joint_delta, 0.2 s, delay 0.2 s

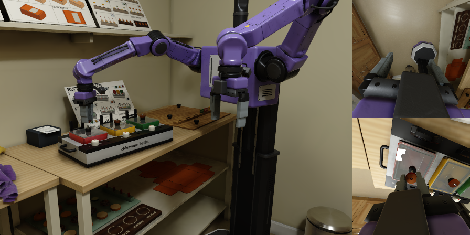R joints 113 -10 -28 54 54 -78 55, 652 -288 166, 0 0 -100, -76 -65 0, 29. L joints 168 35 2 114 -21 -70 37, 442 341 270, 0 0 -100, 0 -100 0, 94. Torso joints 845. Base. Camera 1033 924 472, -56 -80 -24, -82 57 1

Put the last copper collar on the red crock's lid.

R496502501498499507497490 L499500501499501500500500 B500500500
